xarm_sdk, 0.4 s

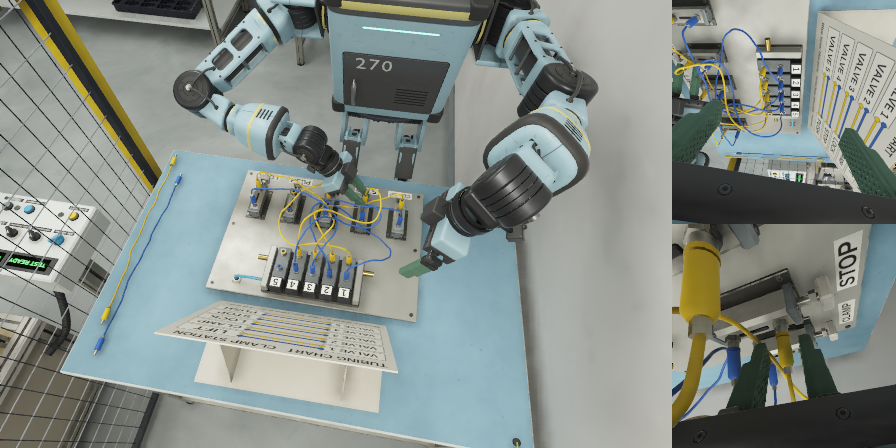R 350 -37 78, 11 67 -73, -98 17 1, 28. L 619 74 342, -9 -37 -93, 97 -25 1, 110. Base. Camera 943 -26 911, -51 -7 -86, -15 99 1
right.set_servo_cartesian([350.4, -37.1, 77.7, 179.1, 42.8, -100.5])
right.set_gripper_position(219)
left.set_servo_cartesian([619.0, 74.3, 342.1, 179.3, 22.3, 75.1])
left.set_gripper_position(847)
base.move(0.0, 0.0, 0.0)

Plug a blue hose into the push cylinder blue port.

right.set_servo_cartesian([348.3, -51.7, 111.9, 179.4, 41.8, -101.4])
left.set_servo_cartesian([619.2, 74.5, 341.9, 179.4, 22.3, 75.1])
base.move(0.0, -0.1, 0.0)
